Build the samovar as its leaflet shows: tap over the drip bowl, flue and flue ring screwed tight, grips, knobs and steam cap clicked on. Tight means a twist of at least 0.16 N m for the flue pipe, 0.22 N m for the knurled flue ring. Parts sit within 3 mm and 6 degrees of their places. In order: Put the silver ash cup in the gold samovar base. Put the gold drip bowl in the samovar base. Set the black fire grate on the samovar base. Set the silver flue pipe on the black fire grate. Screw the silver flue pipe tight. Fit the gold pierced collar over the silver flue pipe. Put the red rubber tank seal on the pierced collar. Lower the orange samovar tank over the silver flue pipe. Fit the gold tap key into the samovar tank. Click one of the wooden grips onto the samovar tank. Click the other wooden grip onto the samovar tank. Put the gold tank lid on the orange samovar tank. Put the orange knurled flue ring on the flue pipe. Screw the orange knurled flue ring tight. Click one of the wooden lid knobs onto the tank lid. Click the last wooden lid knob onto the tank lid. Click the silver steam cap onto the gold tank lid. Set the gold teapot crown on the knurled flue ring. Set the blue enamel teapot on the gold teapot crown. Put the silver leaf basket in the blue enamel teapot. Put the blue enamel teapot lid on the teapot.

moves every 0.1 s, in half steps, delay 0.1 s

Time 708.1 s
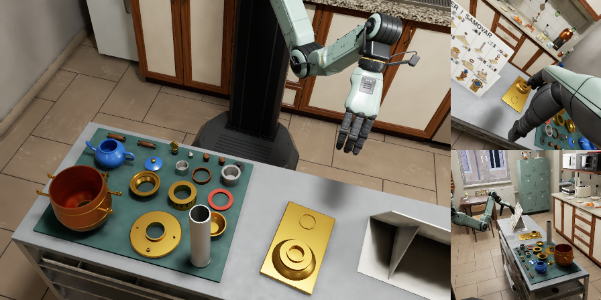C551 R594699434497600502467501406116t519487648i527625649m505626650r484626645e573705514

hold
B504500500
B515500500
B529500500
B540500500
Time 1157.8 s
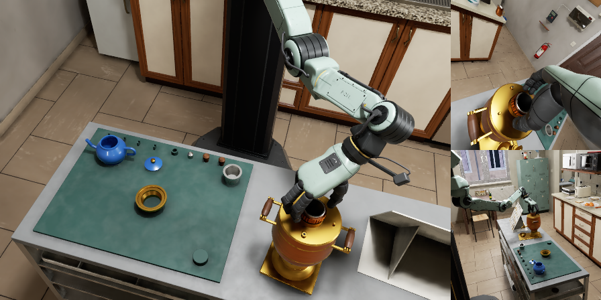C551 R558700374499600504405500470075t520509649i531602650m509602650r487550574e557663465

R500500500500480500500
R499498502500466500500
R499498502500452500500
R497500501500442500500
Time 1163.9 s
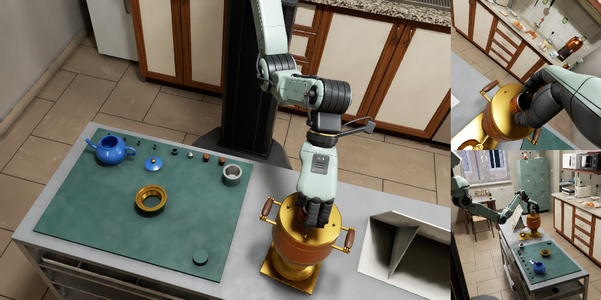C551 R557700374498600501471501404054t520519649i531592650m508593650r487551567e545686475

R497498501501552503500
R497498501499552502500
R497498501500552500500
R497498501502552501500
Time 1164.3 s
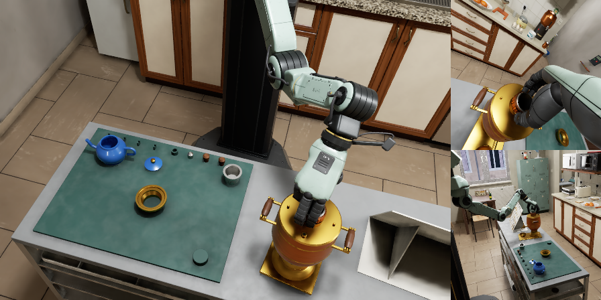C551 R557700374498600502435500424054t520519649i531592650m508593650r487551567e551680472

R497498501502552501500
R499498502500552500500
R499498504499548502500
R499498504500536500500
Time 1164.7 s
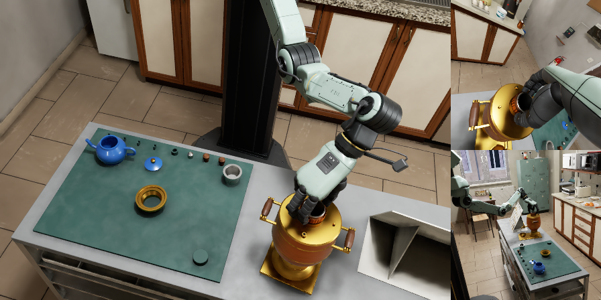C551 R558700374499600503410501456054t520519649i531592650m508592650r487551567e556668467

R499498502500524500500
Rt498513498
R499498504502502501500
hold
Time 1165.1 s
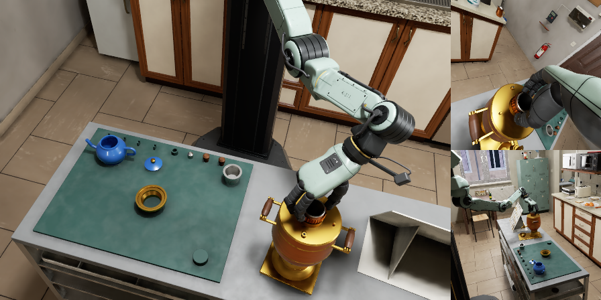C551 R558700374499600503405500470054t520519649i531592650m508592650r487551567e557664466

hold
Rt499508499i500496500m500496499
Rt500502500i500499500m500499500
Rt500499500i500501500m500501500
hold
Rt499500500i500501500m500501500
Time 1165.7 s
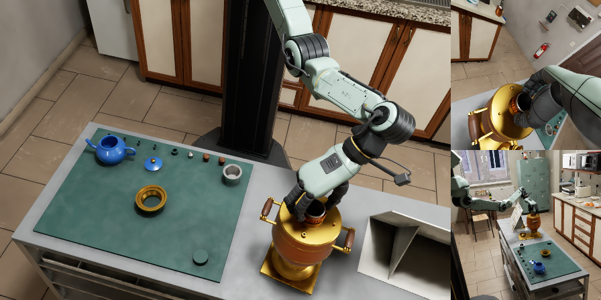C551 R558700374499600504405500470057t521517649i531593650m508593650r487551567e557663465

R500500500t499500500i500501500m500501500
Rt499497500i500504500m500504500
Rt499493500i500507500m500507500r500498505
Rt499492500i500508500m500508500r500498506
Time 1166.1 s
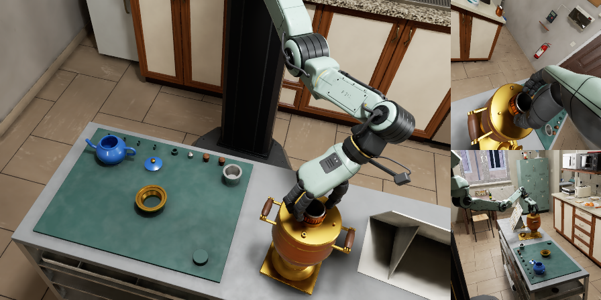C551 R558700374499600504405500470062t520515649i531596650m508596650r487551567e557663465

Rt500495500r500499506
Rr500499507
Rr500499506
R500500500500496500500r500499505
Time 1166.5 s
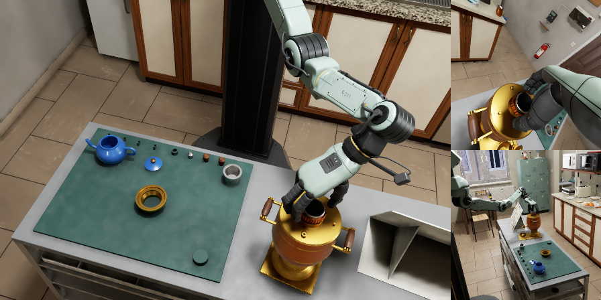C551 R558700374499600504405500470075t520509649i531602650m509603650r487549577e557663465

R500500500500482500500t500501500
R499500502500466500500
R499500502500454500500
R499500502500444500500
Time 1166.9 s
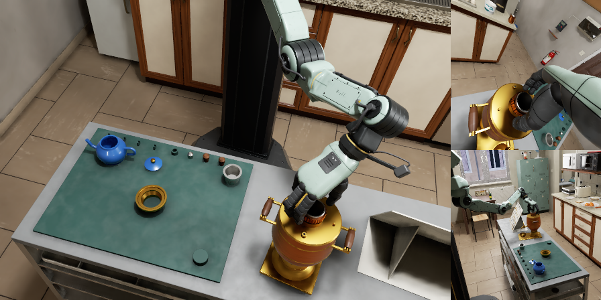C551 R558700374498600504415500448074t520510649i531602650m508603650r487548579e555672469

R500500500499434497500
R500500500499428497500
R498500499500426500500
R498500499500426500500
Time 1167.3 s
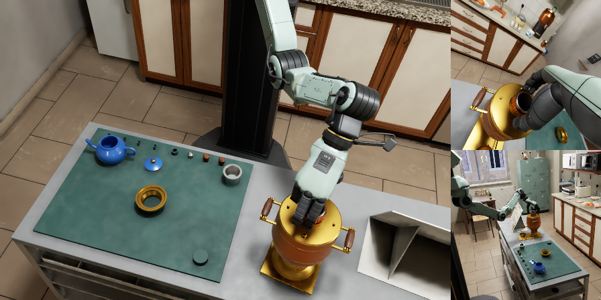C551 R557700375497600502447500415074t520510649i531603650m508603650r487548579e550682474

R498502499501424498500
R498502499501424498500
R498500499501424498500
R500500500501424498500
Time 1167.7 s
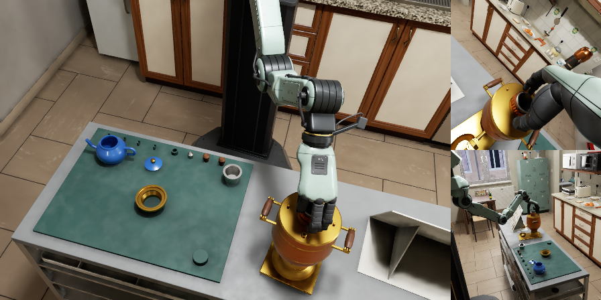C551 R556700374495600500511501401074t520510649i531603650m508603650r487548579e538688475

R500500500501424496500
R498500499501426496500
R499500497501426498500
R500500500501424498500
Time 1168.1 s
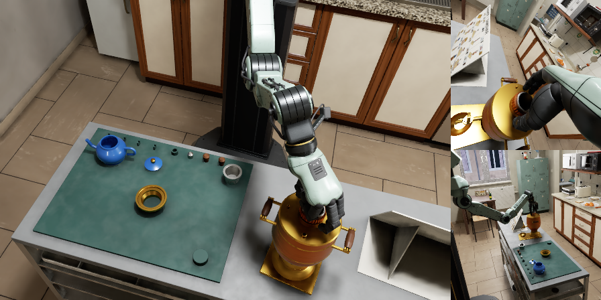C551 R555701374495600498558501418074t520510649i531603650m508603650r487548579e532684471

R500500500501430496500
R500500500501438496500
R500498500503444499500
R499498502502454501500
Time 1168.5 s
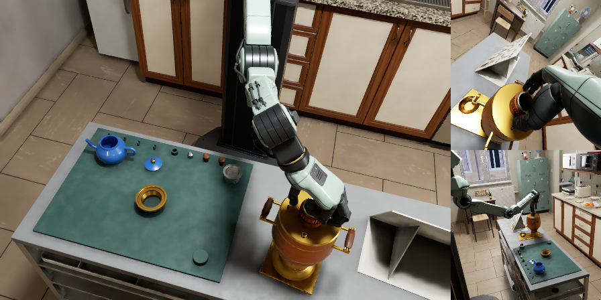C551 R555701373498600497593501463074t520510649i531603650m508603650r487548579e526667462

R500498500501466498500
R500498500501482498500
hold
R499500502500500500500
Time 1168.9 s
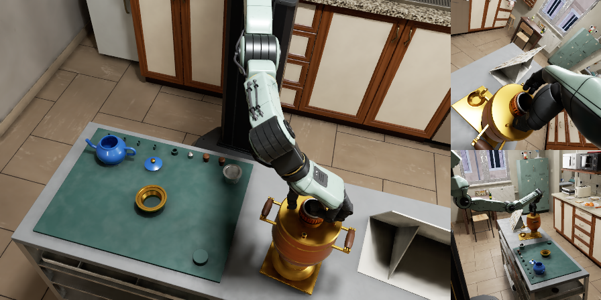C551 R555700373499600497598500479074t520510649i531603650m508603650r487548579e526659458

Rt500501500i500498500m500498500
Rt500504500i500495500m500495500
Ri500495500
Rt500504500i500495500m500495500
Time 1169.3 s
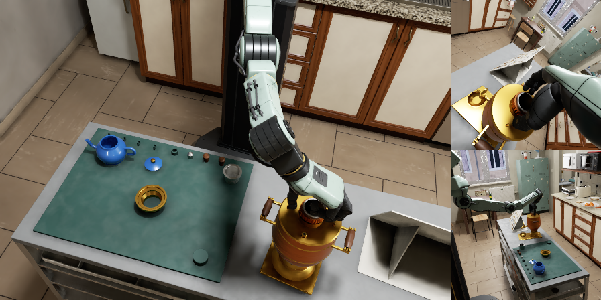C551 R555700373499600497598500479069t520512649i531599650m508599650r487548579e525660459

Rt500504500i500495500m500495500
Ri500495500m500495500
Rt500504500i500495500m500495500
Rt500504500i500495500m500499500
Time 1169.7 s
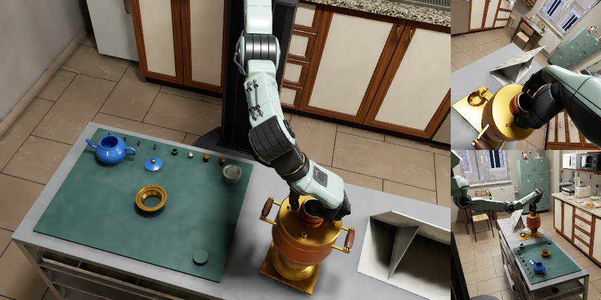C551 R555700373499600497598500478059t520516649i531594650m508594650r487548579e525660459

Rt500504500i499500500
Rt499500500i500499500m500498500
Rt500505499i500497499m500495499r500500499
Rt500509498i500493499m500493498r500500496
Rt501512498i499493499m500492498
Rr500500496
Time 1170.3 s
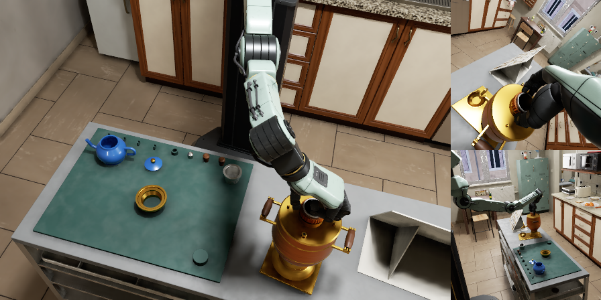C551 R555701373499600497598500478054t520519648i531591650m508593650r487548577e526660459

Rt500512499i499493500m499492499r500500497
Rr500500497
Ri499493499r500501497
R498500499500502500500
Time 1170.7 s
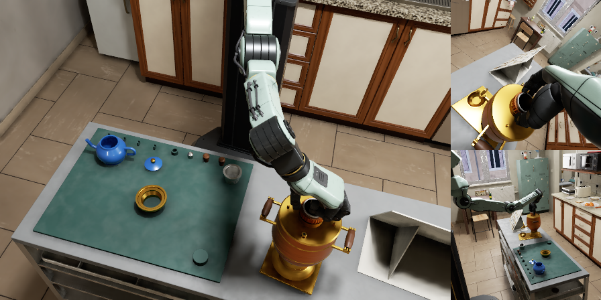C551 R556700373499600497598500478054t520519649i531591650m508592650r487548573e526660459

R497500501500510500500t501512499r500501497
R497500501499522502500
R498500499499538502500r500501497
R500500500500548500500
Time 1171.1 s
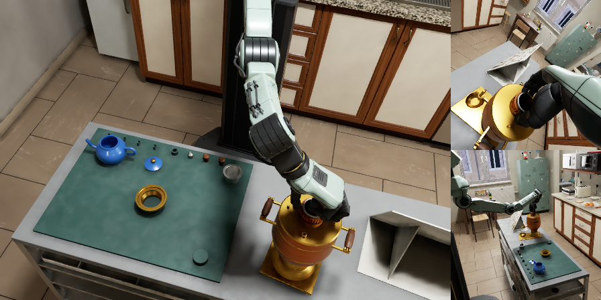C551 R555700373498600497594501467054t520519649i531591650m508592650r487550570e526668462

R499498502500552500500
R497500501500552500500r500502499
R497500501500552500500
R497500501500552500500
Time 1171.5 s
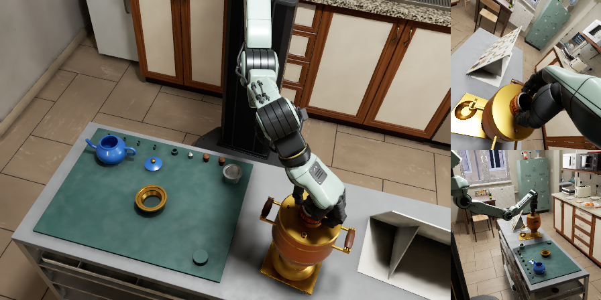C551 R556700373498600497577500436054t520519649i531591650m508592650r487551568e528677467

R497500501500552500500
R497500501500552500500
R497500501499552502500
R497500501501552503500
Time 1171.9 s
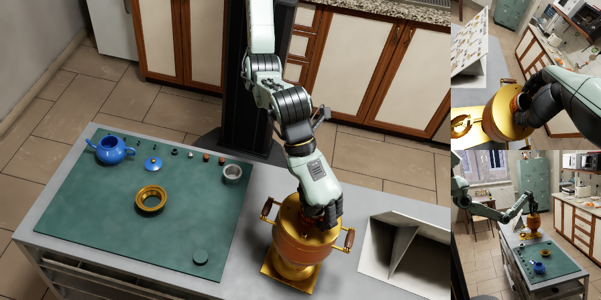C551 R556701374497600499541500409054t520519649i531592650m508592650r487552567e533686473

R497498501502552501500
R497498501500552500500
R499498502499552502500
R499498502501552503500t498512498i499492499m501493498
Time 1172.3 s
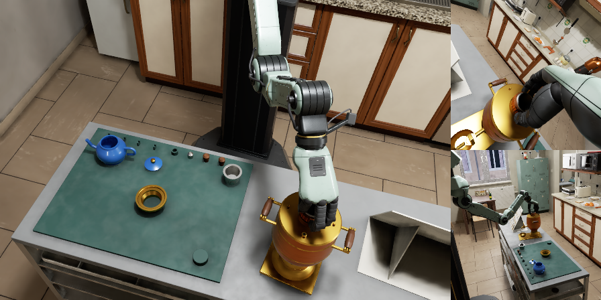C551 R556701374497600500501500400054t521519649i531592650m508592650r487552567e540688476

R500498500501552503500
R499498502499552502500
R499498502499550502500
R499498502500550500500
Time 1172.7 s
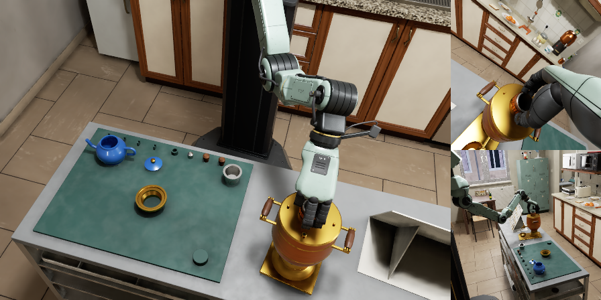C551 R557701374497600501466500406054t520519649i531591650m509592650r487552567e545686475

R499498502500552500500
R499498502502552501500
R499498502501552503500
R499498502501552503500
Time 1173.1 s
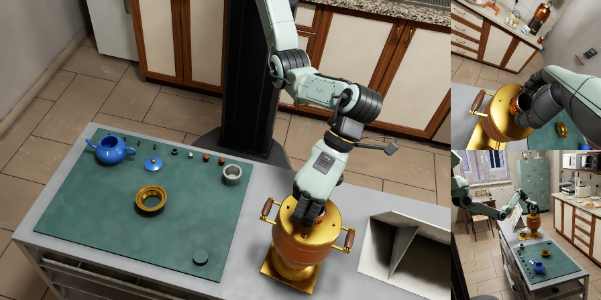C551 R557701374498600503432501427054t519519649i531591650m509592650r487552567e551680472

R499498502500552500500
R499498502500548500500t501513498
R499498502500538500500
R499498502500526500500
